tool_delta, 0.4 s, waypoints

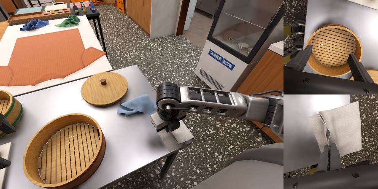R 103 481 256, 16 98 7, 89 -17 42, 2. L -322 319 125, 0 100 0, -43 0 90, 80. Base. Head -24 48. Camera 1321, 0 74 67, 100 0 0

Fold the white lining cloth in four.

R500485519493500500498 L500500500 B500500500
